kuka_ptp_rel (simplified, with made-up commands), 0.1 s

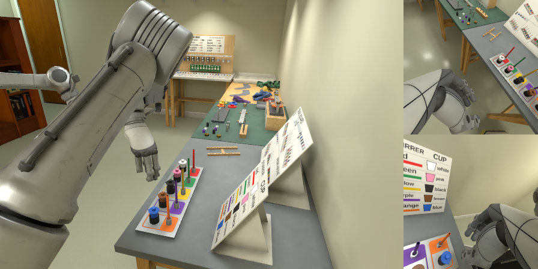R joints 130 18 -117 84 -43 95 -7, 469 42 200, 2 1 -100, -31 -95 -2, 26, tips 15 30 134, 25 72 136, 7 72 135, -11 43 71. L joints 100 114 -106 106 -53 62 -146, 451 417 221, -25 -65 -72, -83 -23 50, 26, tips 15 -30 134, 25 -72 135, 7 -72 135, -11 -43 71. Torso joints 637. Base. Camera 167 -474 579, 65 65 -40, 71 -70 1

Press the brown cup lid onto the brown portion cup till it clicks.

R: PTP_REL {A1 1.30, A2 2.02, A3 1.08, A4 4.98, A5 -0.84, A6 -1.01, A7 0.68}
R: GRIP(26.2)
L: PTP_REL {A1 -0.02, A2 -0.01, A3 -0.03, A4 -0.02, A5 0.02, A6 -0.03, A7 -0.05}
L: GRIP(25.8)
